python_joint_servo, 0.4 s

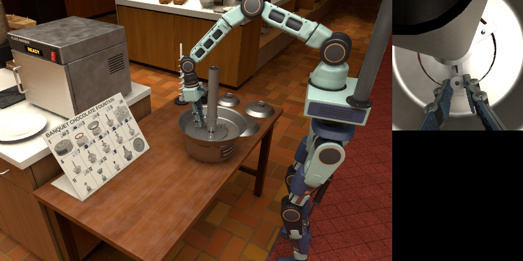R joints 7 65 23 78 -23 55 -153, 546 86 138, -23 2 -97, 9 100 0, 24. Torso joints 450. Base. Camera 151 1313 923, 27 -80 -54, -95 -33 1
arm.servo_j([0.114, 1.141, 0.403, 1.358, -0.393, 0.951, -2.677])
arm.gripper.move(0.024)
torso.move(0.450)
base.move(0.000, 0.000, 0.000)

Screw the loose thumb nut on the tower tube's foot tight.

arm.servo_j([0.138, 1.116, 0.378, 1.399, -0.304, 0.891, -2.478])
arm.gripper.move(0.016)
